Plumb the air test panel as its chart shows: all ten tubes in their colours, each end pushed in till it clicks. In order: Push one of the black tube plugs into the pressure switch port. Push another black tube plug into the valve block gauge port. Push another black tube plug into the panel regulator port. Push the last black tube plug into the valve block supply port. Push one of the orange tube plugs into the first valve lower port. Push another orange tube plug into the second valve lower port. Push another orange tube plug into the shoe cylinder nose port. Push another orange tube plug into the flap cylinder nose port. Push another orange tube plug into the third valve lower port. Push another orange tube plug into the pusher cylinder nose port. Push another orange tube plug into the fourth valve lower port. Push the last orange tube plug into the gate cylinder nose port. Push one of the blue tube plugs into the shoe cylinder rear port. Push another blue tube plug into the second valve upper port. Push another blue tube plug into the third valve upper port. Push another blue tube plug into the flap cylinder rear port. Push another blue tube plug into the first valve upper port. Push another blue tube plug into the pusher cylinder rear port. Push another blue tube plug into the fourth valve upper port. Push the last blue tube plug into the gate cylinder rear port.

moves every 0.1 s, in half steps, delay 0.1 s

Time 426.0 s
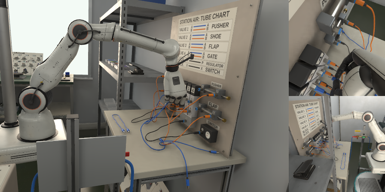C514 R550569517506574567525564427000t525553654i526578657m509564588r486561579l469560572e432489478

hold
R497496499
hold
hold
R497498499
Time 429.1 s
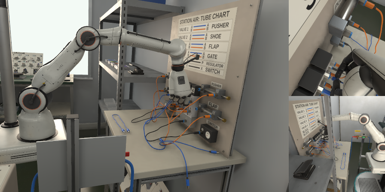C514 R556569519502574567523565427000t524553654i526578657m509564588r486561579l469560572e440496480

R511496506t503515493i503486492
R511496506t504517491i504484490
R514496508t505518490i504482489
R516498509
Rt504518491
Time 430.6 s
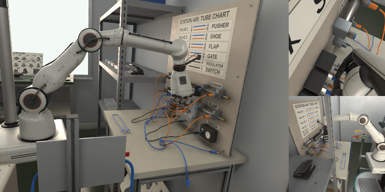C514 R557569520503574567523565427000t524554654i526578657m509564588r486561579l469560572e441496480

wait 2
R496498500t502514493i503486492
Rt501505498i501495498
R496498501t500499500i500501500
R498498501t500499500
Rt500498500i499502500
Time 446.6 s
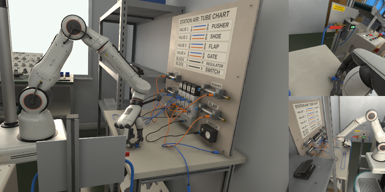C514 R498611459522596483439500421000t525552654i526578656m509561591r486558581l469559574e423485479

R517460511502492499500m500502498r500502498
R531458520506484500500t501506498m500502499
R546456530508478499500r500502499
R560454539508470499500i501494498
R570448542511464500500
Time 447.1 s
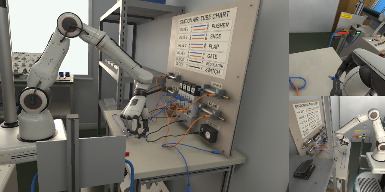C514 R509599467525597492454505411000t525553654i526578656m509564589r486561579l469560572e419483479

R569438536513462499500t501507497i501493497
R568430532514462497500t501509496i502492496
R564436540511466496500t501510496i502491495
R565446552509470495500t501512495i502489494
R565452563507470495500t501513494i502488493
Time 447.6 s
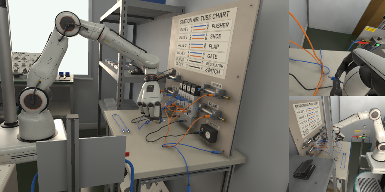C514 R528583480525596511485515402000t525553654i526578657m509564589r486561579l469560572e419483479

R563454564504470494500t501511494i502489494
R563454564506468493500t501513494i502488493
R565454559506466493500t502514493i503486492
R568454532511464496500t502515492
R566462498515464499500
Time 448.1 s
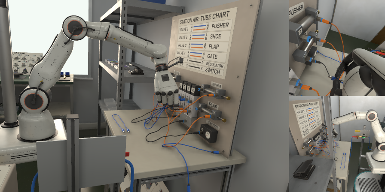C514 R547571496521595523517520403000t526553655i530577657m509564589r486561579l469560572e425486482

R553480459515472499500i499486491
R540498442513484499500
R530514454510494498500
R526520473506498498500
R520516490
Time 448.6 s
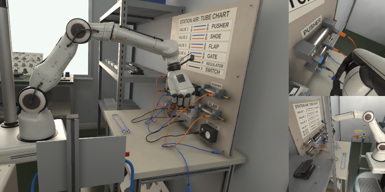C514 R558571487516592535530530409000t525553654i526578657m509564589r486561579l469560572e431489476

R512512498
Rt502513493i503487493
R500500500499500498500t502509496i502491496m500500499
R497498499t501506497i501494497r499501499
hold
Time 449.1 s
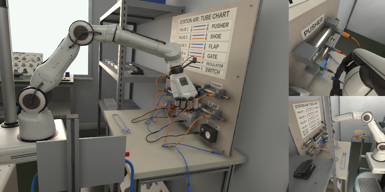C514 R560573487516592535531529409000t525553654i527578657m509564588r486561579l469560572e433490477

Rr500501500
hold
hold
R503498503501498502500t501508497i501493496m500500501
R509498507500496504500t501508496i501492495
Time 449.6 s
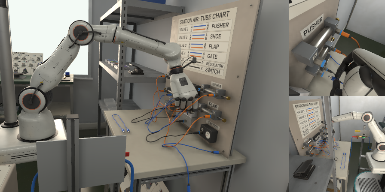C514 R560573487516592536531530410000t525553654i526578657m509564588r486561579l469560572e433490477

R511500506500496504500
R511498506500496504500
hold
R501498502
hold
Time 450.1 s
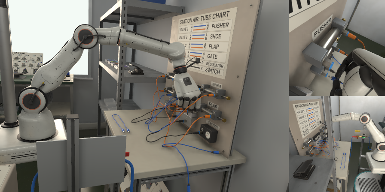C514 R562573489512593535532530410000t525552655i526578657m509564589r486561579l469560572e437493477

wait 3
R497496499
hold
hold
R497498499
hold
hold
R502498499
R504498500
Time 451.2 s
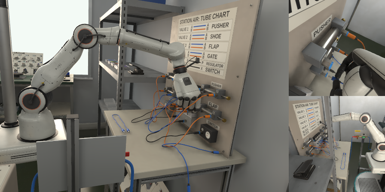C514 R562573489512593535532530410000t525552655i526578657m509564589r486561579l469560572e437493477

R504498500
R504498500
R503498501
R503498501
hold
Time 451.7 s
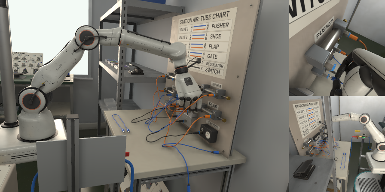C514 R564573489512593535532530410000t525552655i526578657m509564589r486561579l469560572e439494478

hold
hold
R501496502
hold
R501498502t502511495i502490495
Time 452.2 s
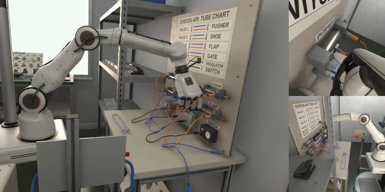C514 R565573489512593535532530410000t524553654i526578657m509564589r486561579l469560572e439495478

Rt502512494i502489494
R501498504t503514493i503487492
R503498503t503516492i503485491
R506498504t503518491i503483490
R507498508t504519490i504483489
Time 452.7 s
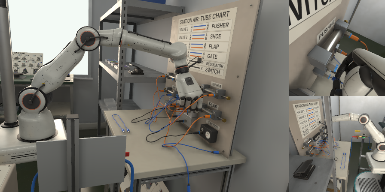C514 R565573490512593535532530410000t525553654i527578657m509564589r486561579l469560572e440496478

R507498508t503518490i503482489
R510496509
R511498506
R512496508
R512498508
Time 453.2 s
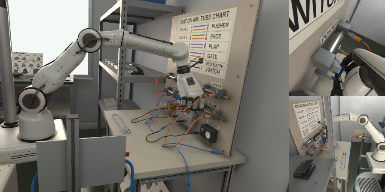C514 R567573490512593535532530410000t523554654i527578657m509564589r486561579l469560572e442497478

R510496509
R510496509
hold
hold
R504496505
R499496503
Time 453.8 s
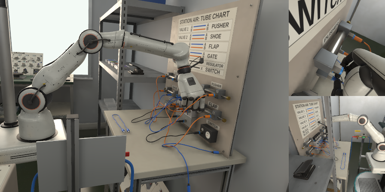C514 R568573490512593535531530410000t522554654i527578657m509564589r486561579l469560572e443498479

R494498500
R490498497
hold
hold
Rt502513493i501486492
Rt501505498i500495498
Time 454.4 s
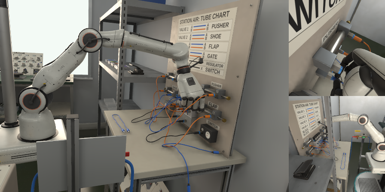C514 R567573490512593535532530410000t523554654i527578657m509564589r486561579l469560572e442497478

R496498500t500499500i501500500
Rt500499500i501501500
R498500501t500498500i501502500
R498498501t500498500i500503500
R493494498t500494500i500507500m500499502r500499502l500499502
